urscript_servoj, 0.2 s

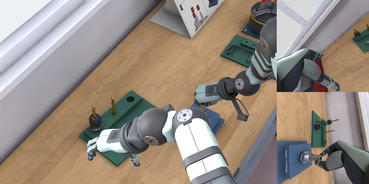R joints 150 13 -49 136 -41 21 -71, 393 -409 118, 13 -35 -93, 96 30 2, 5, tips 13 28 104, 13 53 105, 5 38 53, -8 36 47. L joints 152 -2 58 84 60 -28 -4, 509 -18 347, 0 0 -100, -100 0 0, 81, tips 13 10 103, 18 -89 104, 3 -89 105, -11 -90 102. Torso joints 731. Base. Camera 258 470 1229, 23 -59 -77, -94 -35 -1
servoj([2.6168, 0.2203, -0.8583, 2.3781, -0.7200, 0.3730, -1.2410]) # right
rq_move(240) # right
set_thumb([0.013, 0.028, 0.104]) # right
set_index([0.013, 0.053, 0.105]) # right
set_middle([0.005, 0.038, 0.053]) # right
set_ring([-0.008, 0.036, 0.047]) # right
servoj([2.6573, -0.0282, 1.0186, 1.4661, 1.0511, -0.4937, -0.0702]) # left
rq_move(0) # left
set_thumb([0.013, 0.010, 0.103]) # left
set_index([0.018, -0.089, 0.104]) # left
set_middle([0.003, -0.089, 0.105]) # left
set_ring([-0.011, -0.090, 0.102]) # left
set_torso([0.731])
set_base([0.000, 0.000, 0.0000])

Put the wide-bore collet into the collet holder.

servoj([2.6073, 0.2290, -0.8543, 2.3748, -0.7210, 0.3823, -1.2461]) # right
rq_move(255) # right
set_thumb([0.014, 0.038, 0.101]) # right
set_index([0.015, 0.043, 0.102]) # right
set_ring([-0.008, 0.035, 0.048]) # right
